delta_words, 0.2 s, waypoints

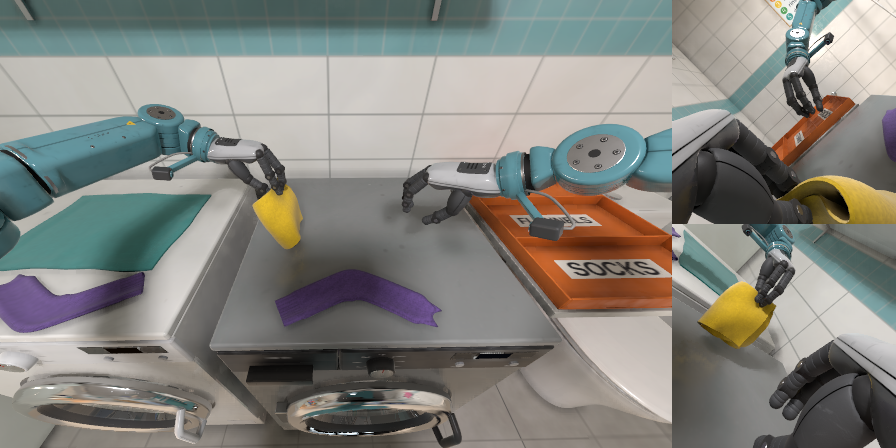R 156 255 337, -26 92 28, -78 -37 51, 26, tips 15 26 124, 21 67 125, 4 68 125. L -128 249 409, 51 86 -1, -86 51 2, 5, tips 15 -32 125, 22 -52 126, 7 -52 126. Base. Head 0 40. Camera 393, 0 65 76, 100 0 0

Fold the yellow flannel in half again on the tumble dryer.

R right 0 tipaway 0 open 1t500500500i500501500m501500500 L right 29 up 2 near 1 tipright 2 close 5t504461482i496525487m497514492 B500500500 E501500
